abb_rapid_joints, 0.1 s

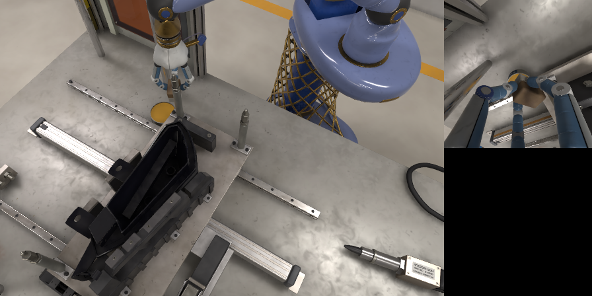R joints 84 52 -10 56 10 72 -79, 79 -611 932, 3 -2 -100, 97 -25 3, 26, tips 0 -10 146, 23 13 147, -23 13 147. Torso joints 505. Camera 696 -648 1669, -45 14 -88, 25 97 2
MoveAbsJ [84.4,51.8,-9.6,55.9,9.8,71.7,-78.7], vmax, fine, tool0;
g_MoveTo 25.7;
Set_thumb [0.0,-9.6,145.7];
Set_index [22.8,13.2,146.6];
Set_middle [-23.1,13.1,146.6];
Set_torso [504.5];

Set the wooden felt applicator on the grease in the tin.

MoveAbsJ [86.1,57.0,-8.5,46.7,9.5,75.3,-82.4], vmax, fine, tool0;
g_MoveTo 10.7;
Set_thumb [0.0,-4.6,143.4];
Set_index [9.1,8.7,141.6];
Set_middle [-10.1,8.8,142.3];
